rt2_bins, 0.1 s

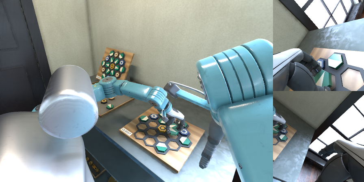R 481 -297 296, 0 0 -100, 100 0 0, 96, tips 15 -12 123, 21 106 124, 4 106 125. L 664 -38 58, 0 0 -100, -96 27 0, 39, tips 15 -19 124, 21 -73 125, 4 -73 125. Base. Camera 199 -374 550, 51 73 -46, 83 -56 3

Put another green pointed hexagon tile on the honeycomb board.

0 128 128 128 128 128 128 0 128 128 128 128 128 128 128 128 128 128 128 125 128 128 128 191 128 128 128 128 128 128 128 128 128 128 128 128
